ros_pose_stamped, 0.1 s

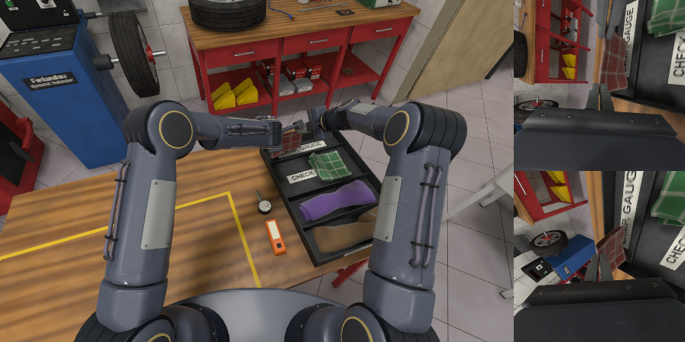R 714 -162 149, 49 50 -71, -70 -25 -67, 4. L 680 -62 151, 71 -13 -70, -70 -25 -67, 3. Base. Head 0 52. Camera 50 -1 756, 61 0 -79, 0 -100 0
right_pose: {position: {x: 0.7142, y: -0.1621, z: 0.1491}, orientation: {x: -0.785, y: 0.487, z: -0.083, w: 0.373}}
right_gripper: {position: 0.0038}
left_pose: {position: {x: 0.6805, y: -0.0621, z: 0.1512}, orientation: {x: -0.714, y: 0.581, z: -0.342, w: 0.187}}
left_gripper: {position: 0.0032}
base: {forward: 0.0000, left: 0.0000, turn_left: 0.000}
head: {pan: 0.001, tilt: 0.909}

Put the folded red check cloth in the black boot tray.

right_pose: {position: {x: 0.7148, y: -0.1630, z: 0.1414}, orientation: {x: -0.785, y: 0.488, z: -0.085, w: 0.373}}
right_gripper: {position: 0.0003}
left_pose: {position: {x: 0.6808, y: -0.0619, z: 0.1427}, orientation: {x: -0.713, y: 0.581, z: -0.344, w: 0.190}}
left_gripper: {position: 0.0000}
